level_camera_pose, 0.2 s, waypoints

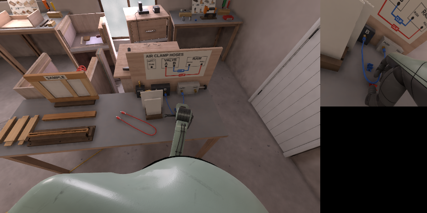R 125 755 473, 0 100 3, 23 -3 97, 15, tips 22 32 129, 23 80 131, 8 52 89, -13 48 80. Base. Head 28 53. Camera 1601, 0 80 60, 100 0 0
R531689368500600503523497597015t500500500i500500500m500500500r500500500 B500500500 E500500

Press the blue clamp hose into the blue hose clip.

R531692370501600503529496596011t500501500i500498500m500500501r500501500
